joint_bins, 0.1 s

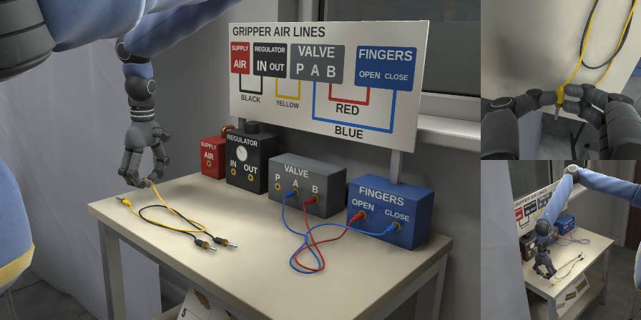R joints 103 12 -117 101 -63 8 8, 711 65 41, 0 1 -100, -99 16 0, 8, tips 0 -17 158, 15 14 159, -15 13 159. Torso joints 605. Camera -191 -627 447, 87 40 -29, 42 -91 -1

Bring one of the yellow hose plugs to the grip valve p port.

128 128 128 128 128 128 128 0 128 128 128 128 128 128 128 128 128 128
